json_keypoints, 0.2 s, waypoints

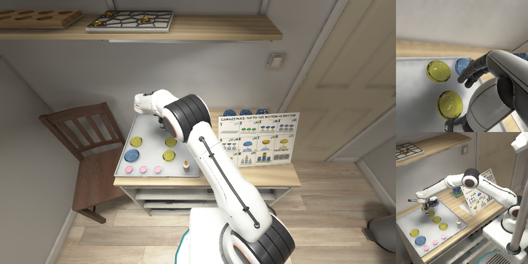R 698 325 84, 0 0 -100, 69 -72 0, 87, tips 21 12 177, 34 120 178, 9 120 178, -14 57 94, -30 55 85. Base. Head 0 50. Camera 19 158 828, 64 0 -77, 0 -100 0
{"arm": {"points": [697.9, 325.0, 203.5, 661.3, 362.9, 83.3, 735.1, 286.1, 83.8], "thumb": [20.8, 12.5, 177.1], "index": [34.1, 120.1, 178.4], "middle": [9.3, 120.5, 178.3], "ring": [-14.1, 57.3, 93.6], "little": [-30.1, 55.3, 84.8]}, "base": [0.0, 0.0, 0.000], "head": [-0.001, 0.881]}

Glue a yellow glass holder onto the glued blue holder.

{"arm": {"points": [697.7, 325.1, 192.2, 661.1, 363.0, 71.9, 735.4, 286.1, 72.6], "thumb": [20.9, 12.2, 177.1], "index": [34.1, 119.4, 178.4], "middle": [9.3, 120.7, 178.3], "little": [-29.8, 55.3, 84.8]}, "base": [0.1, 0.0, 0.000]}
